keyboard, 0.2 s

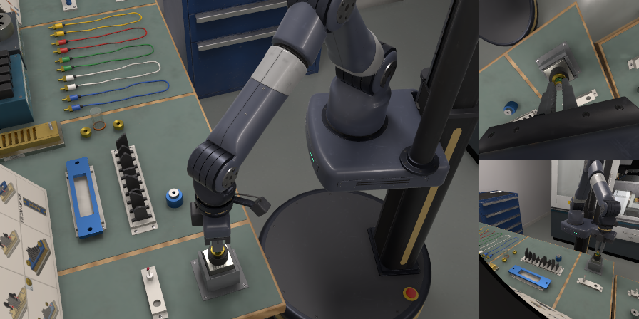R -46 928 607, 0 100 0, 9 0 -100, 13. Base. Camera 1054, 0 75 66, 100 0 0

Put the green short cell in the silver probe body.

> f4 x4
